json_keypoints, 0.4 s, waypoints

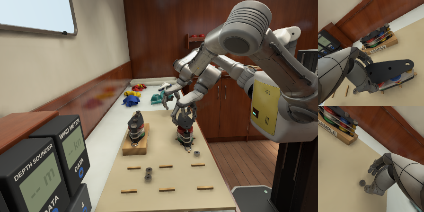R 545 -252 899, 0 1 -100, 100 0 0, 41, tips 14 22 134, 25 79 136, 7 79 135, -11 43 71. L 500 36 929, 4 -3 -100, -95 -30 -2, 69, tips 12 -9 134, 26 -92 135, 7 -95 135, -11 -47 60. Base. Camera 593 818 1269, 3 -95 -32, -100 -1 -6
{"right": {"points": [545.3, -252.9, 1019.0, 515.0, -252.2, 899.0, 575.9, -252.2, 899.1], "thumb": [13.8, 21.9, 134.3], "index": [25.2, 78.9, 135.9], "middle": [7.0, 79.2, 135.4], "ring": [-10.6, 43.5, 71.4]}, "left": {"points": [495.9, 39.9, 1048.6, 457.9, 22.7, 927.7, 542.6, 49.3, 929.9], "thumb": [11.7, -8.5, 134.0], "index": [26.2, -92.0, 135.5], "middle": [6.8, -95.1, 135.3], "ring": [-10.8, -46.8, 60.4]}, "base": [0.0, 0.0, 0.000]}

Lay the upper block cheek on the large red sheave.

{"right": {"points": [545.1, -252.8, 1019.1, 515.0, -252.2, 899.1, 575.6, -252.2, 899.2], "thumb": [13.5, 22.1, 134.3], "index": [25.2, 78.9, 135.8], "middle": [6.9, 78.6, 135.4], "ring": [-10.7, 43.8, 71.5]}, "left": {"points": [495.4, 40.8, 1037.6, 464.7, 24.7, 916.9, 535.4, 46.8, 918.7], "thumb": [14.7, -39.5, 130.0], "index": [23.7, -77.1, 134.5], "middle": [6.7, -79.5, 133.3], "ring": [-10.8, -46.9, 60.4]}, "base": [-0.1, -0.1, 0.000]}
